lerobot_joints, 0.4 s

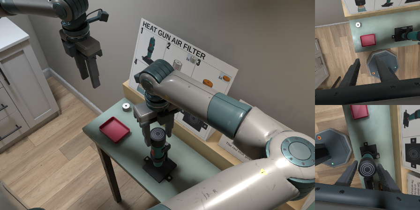R joints 92 34 -92 119 -89 88 -157, 509 -124 218, 0 0 -100, 88 -47 0, 62. L joints 96 36 -79 117 101 -101 75, 510 140 326, 0 0 -100, -15 -99 1, 48. Torso joints 759. Camera 125 -387 923, 53 37 -76, 57 -82 0
{"right_j1.pos": 92.3, "right_j2.pos": 34.5, "right_j3.pos": -92.3, "right_j4.pos": 119.3, "right_j5.pos": -88.9, "right_j6.pos": 88.5, "right_j7.pos": -157.4, "right_grip.pos": 49, "left_j1.pos": 95.8, "left_j2.pos": 35.9, "left_j3.pos": -78.6, "left_j4.pos": 117.5, "left_j5.pos": 101.1, "left_j6.pos": -100.5, "left_j7.pos": 74.6, "left_grip.pos": 37, "t1.pos": 759.2}

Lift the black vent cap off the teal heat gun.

{"right_j1.pos": 92.2, "right_j2.pos": 34.6, "right_j3.pos": -92.2, "right_j4.pos": 119.7, "right_j5.pos": -89.3, "right_j6.pos": 88.4, "right_j7.pos": -134.9, "right_grip.pos": 49, "left_j1.pos": 95.7, "left_j2.pos": 35.8, "left_j3.pos": -78.7, "left_j4.pos": 117.5, "left_j5.pos": 101.0, "left_j6.pos": -100.5, "left_j7.pos": 74.6, "left_grip.pos": 37, "t1.pos": 759.6}
